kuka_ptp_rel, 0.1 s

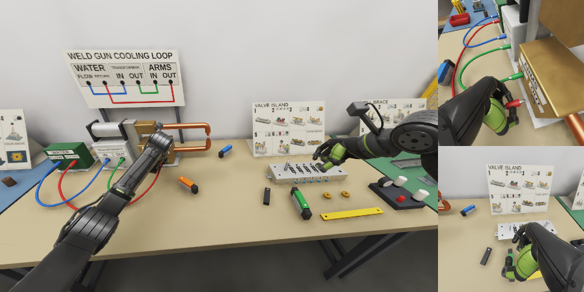R joints 37 74 -7 119 79 -87 70, 438 -330 214, 9 50 -86, 89 -42 -15, 19, tips 17 23 106, 17 71 108, 6 44 74, -10 40 66, -22 39 59. L joints 59 16 -39 69 11 -105 126, 656 231 50, 46 -19 -87, 8 -96 25, 4, tips 18 -31 108, 19 -55 110, 6 -45 62, -10 -43 56, -22 -42 51. Torso joints 381. Base. Head -4 34. Camera 111 -8 519, 83 -6 -56, -7 -100 0

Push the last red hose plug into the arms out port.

R: GRIP(19.4)
L: PTP_REL {A1 0.06, A2 -0.06, A3 -0.01, A4 -0.17, A5 -0.02, A6 0.08, A7 -0.02}
L: GRIP(0.0)
